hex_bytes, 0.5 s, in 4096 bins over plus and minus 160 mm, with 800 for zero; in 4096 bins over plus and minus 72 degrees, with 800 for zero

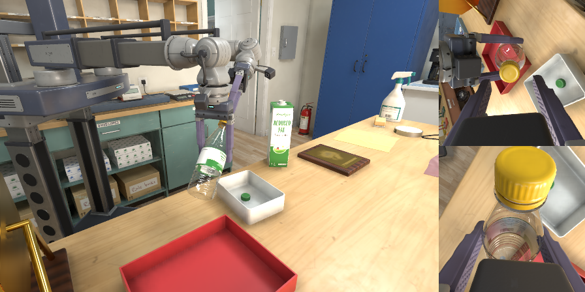R -14 248 536, 0 100 0, 93 0 -38, 62. L 29 155 639, -30 61 -73, 1 77 64, 52. Camera 398, -1 39 92, 100 2 0

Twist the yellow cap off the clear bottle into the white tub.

8CB8047FB80386C7FF4B67F37EE9107A07E3835599
